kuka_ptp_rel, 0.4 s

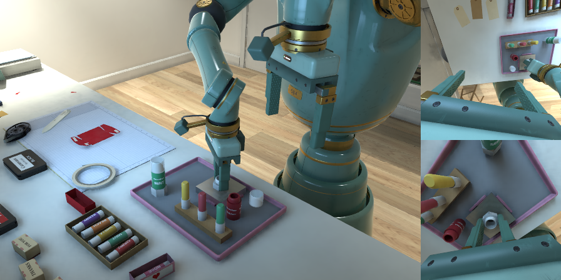R joints 79 -16 -101 58 -131 90 -118, 434 140 780, 0 0 -100, -19 -98 0, 31. L joints -18 126 21 120 135 -77 62, 412 338 1012, 0 0 -100, 0 -100 0, 110. Torso joints 293. Camera 765 790 1297, -37 -79 -50, -91 42 1

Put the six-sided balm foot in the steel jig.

R: PTP_REL {A1 -0.13, A2 -0.34, A3 -0.07, A4 -0.63, A5 0.10, A6 -0.16, A7 -0.19}
R: GRIP(22.7)
